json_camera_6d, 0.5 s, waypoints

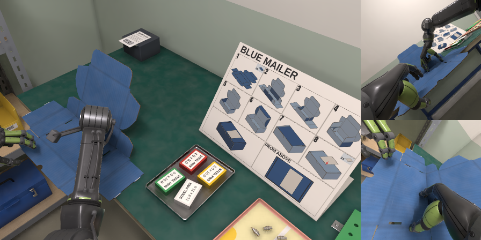R -260 78 922, 0 71 70, -45 -62 64, 82, tips 15 -4 124, 23 91 128, 6 94 125, -10 40 66, -21 39 60. L -452 96 883, 58 36 73, -68 71 19, 60, tips 15 -9 125, 24 -84 125, 6 -84 125, -10 -40 66, -21 -39 60. Base. Camera 1506, 0 -73 -69
{"right": {"position": [-0.260, 0.078, 0.922], "rotation": [-0.891, 0.320, -0.322, -0.454, -0.623, 0.637], "gripper": 0.082, "thumb": [0.015, -0.004, 0.124], "index": [0.023, 0.091, 0.128], "middle": [0.006, 0.094, 0.125], "ring": [-0.010, 0.040, 0.066], "little": [-0.021, 0.039, 0.060]}, "left": {"position": [-0.452, 0.096, 0.883], "rotation": [0.450, 0.611, -0.652, -0.680, 0.708, 0.194], "gripper": 0.060, "thumb": [0.015, -0.009, 0.125], "index": [0.024, -0.084, 0.125], "middle": [0.006, -0.084, 0.125], "ring": [-0.010, -0.040, 0.066], "little": [-0.021, -0.039, 0.060]}, "base": [0.000, 0.000, 0.000]}

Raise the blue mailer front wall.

{"right": {"position": [-0.260, 0.096, 0.933], "rotation": [-0.891, 0.316, -0.324, -0.453, -0.611, 0.649], "gripper": 0.084, "thumb": [0.015, -0.003, 0.125], "index": [0.023, 0.100, 0.125], "middle": [0.006, 0.096, 0.125], "ring": [-0.010, 0.040, 0.065], "little": [-0.021, 0.039, 0.060]}, "left": {"position": [-0.415, 0.067, 0.895], "rotation": [0.448, 0.615, -0.650, -0.715, 0.682, 0.153], "gripper": 0.056, "thumb": [0.015, -0.013, 0.125], "index": [0.024, -0.082, 0.125], "middle": [0.006, -0.082, 0.125], "ring": [-0.010, -0.040, 0.065], "little": [-0.021, -0.039, 0.060]}, "base": [0.000, 0.000, 0.000]}
